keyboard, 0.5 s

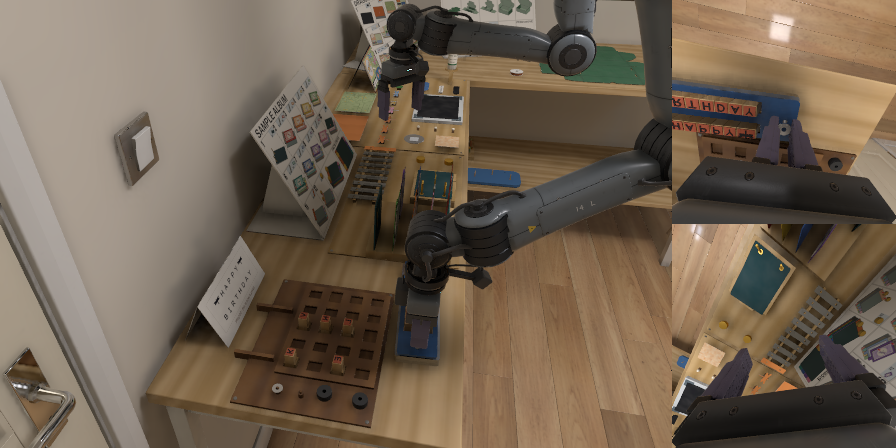R 150 526 1220, 0 100 0, -84 0 -55, 94. L 132 683 619, 0 100 0, -21 0 -98, 17. Base. Camera 735, -1 58 81, 100 2 0

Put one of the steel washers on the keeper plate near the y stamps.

L> f9 x17
